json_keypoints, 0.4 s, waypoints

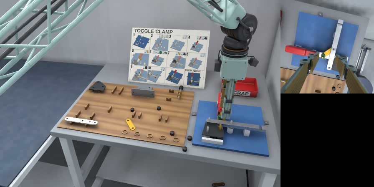R 232 -929 108, 0 0 -100, -89 46 0, 62. Base. Camera -472 -406 744, 81 -20 -55, -28 -96 -6
{"arm": {"points": [231.2, -929.0, 227.8, 268.4, -947.6, 107.9, 195.2, -909.5, 107.7]}, "base": [0.0, 0.0, 0.000]}

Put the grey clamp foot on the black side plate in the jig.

{"arm": {"points": [340.5, -863.2, 226.3, 396.0, -864.7, 106.4, 285.8, -860.1, 106.1]}}
